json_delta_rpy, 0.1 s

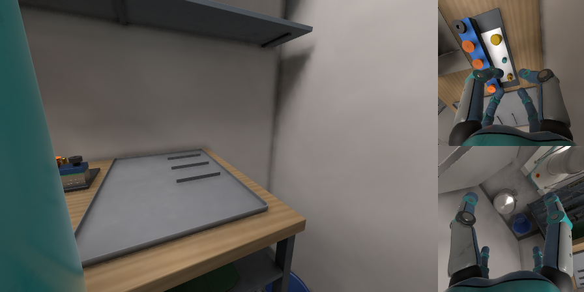R 447 -180 1043, 0 0 -100, 0 100 0, 126, tips 0 -73 123, 72 0 123, 0 72 123, -72 0 123. L 6 802 1087, 1 0 -100, -23 97 0, 38, tips 0 26 123, 25 0 123, 0 -25 123, -26 0 123. Base. Head 50 15. Camera 136 72 1117, 62 74 -26, 77 -64 0

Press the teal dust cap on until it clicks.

{"done": true}
